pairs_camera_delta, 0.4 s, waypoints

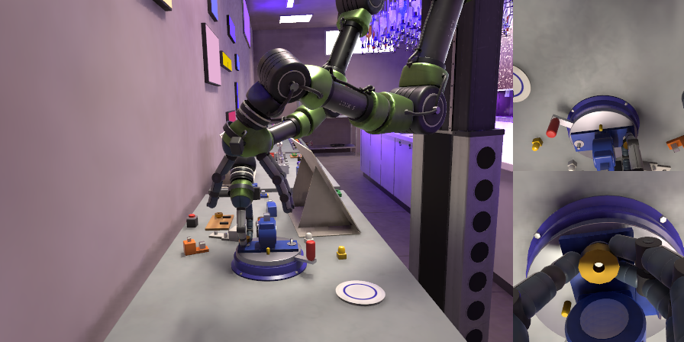R -31 172 975, 4 98 17, 8 -17 98, 21, tips 0 -20 146, 12 16 146, -12 18 147. L -13 57 704, 4 98 18, -96 -1 29, 126, tips 0 75 145, 12 -74 147, -12 -74 147. Base. Camera 415, -4 -98 -18

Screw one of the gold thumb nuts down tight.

R: position x=+0 y=+0 z=-1 rotation rx=+0.1 ry=+10.4 rz=+1.9 grip=-15 thumb thumb_x=+0 thumb_y=+8 thumb_z=-3 index index_x=+0 index_y=-4 index_z=-2 middle middle_x=+0 middle_y=-7 middle_z=-2 | L: position x=+0 y=+0 z=+0 rotation rx=-0.1 ry=+0.0 rz=+0.0 | base forward=+0 left=+0 turn_left=+0.0
